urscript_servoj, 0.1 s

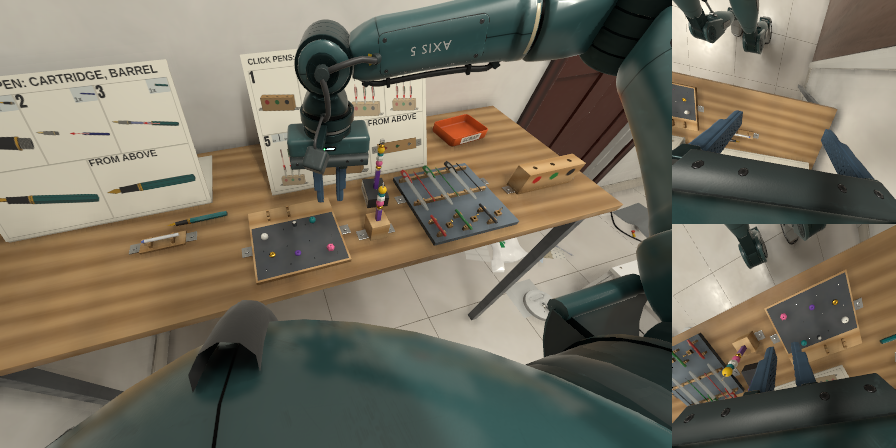R joints 108 32 -107 106 -77 80 -98, 429 -105 151, 0 -1 -100, 19 98 -1, 22. L joints 8 113 13 121 121 -95 33, 311 364 288, 0 0 -100, 0 100 0, 110. Torso joints 356. Base. Head -16 51. Camera 103 -21 478, 61 -18 -77, -28 -96 0
servoj([1.8900, 0.5511, -1.8686, 1.8445, -1.3432, 1.3891, -1.7181]) # right
rq_move(205) # right
servoj([0.1395, 1.9742, 0.2236, 2.1054, 2.1037, -1.6640, 0.5775]) # left
rq_move(0) # left
set_torso([0.356])
set_base([0.000, 0.000, 0.0000])
set_head([-0.2813, 0.8839])

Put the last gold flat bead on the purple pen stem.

servoj([1.8350, 0.4143, -1.8760, 1.7824, -1.3729, 1.3327, -1.7204]) # right
servoj([0.1397, 1.9757, 0.2257, 2.1031, 2.1067, -1.6654, 0.5764]) # left
set_torso([0.354])
